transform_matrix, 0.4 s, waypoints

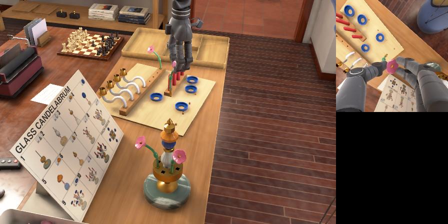R 424 -710 275, 1 -2 -100, 9 100 -2, 19, tips 0 -22 176, 15 19 178, -15 21 178. Base. Camera 961 223 861, -38 -71 -59, -89 46 3
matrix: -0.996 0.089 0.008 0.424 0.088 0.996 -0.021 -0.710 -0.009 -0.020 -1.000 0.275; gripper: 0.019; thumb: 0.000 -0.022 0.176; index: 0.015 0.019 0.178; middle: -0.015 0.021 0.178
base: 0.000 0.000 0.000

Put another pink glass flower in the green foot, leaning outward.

matrix: -0.903 -0.424 0.067 0.442 -0.426 0.905 -0.017 -0.586 -0.054 -0.044 -0.998 0.284; gripper: 0.004; thumb: 0.000 -0.011 0.172; index: 0.015 0.010 0.175; middle: -0.015 0.012 0.175
base: 0.000 0.000 -0.001
